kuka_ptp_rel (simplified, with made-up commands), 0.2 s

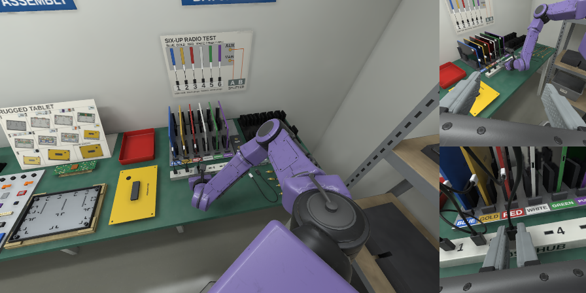R joints 76 45 52 103 -150 -102 -14, 541 -314 848, 79 -48 -38, -52 -86 -1, 16. L joints 149 108 40 127 -14 -76 128, 381 218 1187, 13 -95 -29, -98 -8 -18, 94. Torso joints 818. Base. Head -42 47. Camera 107 -53 1534, 51 -46 -73, -67 -74 0

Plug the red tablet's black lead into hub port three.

R: PTP_REL {A1 0.54, A2 0.65, A3 0.02, A4 1.02, A5 0.04, A6 -0.46, A7 0.19}
R: GRIP(26.7)
L: PTP_REL {A1 -0.21, A2 0.66, A3 0.54, A4 0.33, A5 -0.12, A6 -0.48, A7 0.44}
